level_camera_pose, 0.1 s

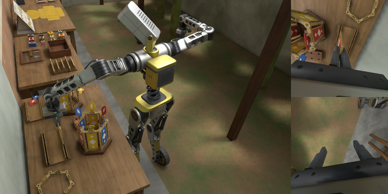R 346 870 1845, 0 100 0, -62 0 -79, 77. L -439 944 890, 0 100 -1, -90 0 -43, 5. Base. Camera 1233, 3 63 77, 100 -5 0
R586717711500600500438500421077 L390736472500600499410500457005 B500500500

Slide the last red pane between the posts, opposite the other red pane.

R586718711 L390724473500600500410500457000
